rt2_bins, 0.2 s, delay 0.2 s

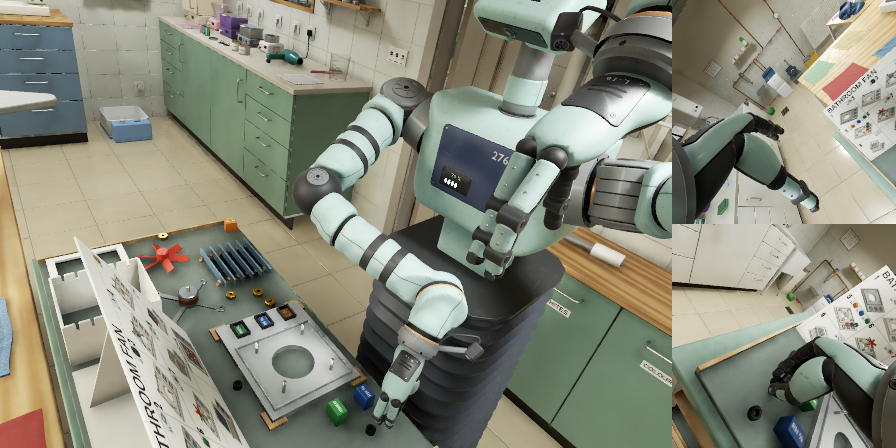R 376 143 910, 1 0 -100, 98 17 1, 7, tips 13 29 104, 18 48 106, 3 48 105. L 511 269 1368, 0 0 -100, -100 0 0, 81, tips 13 10 103, 18 -89 104, 3 -90 105. Base. Camera 797 367 1512, -62 -60 -51, -75 65 14

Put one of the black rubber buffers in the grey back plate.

0 148 96 135 128 128 128 255 128 128 128 128 128 128 128 128 128 128 128 128 128 128 128 0 128 128 128 128 128 128 128 128 128 128 128 128
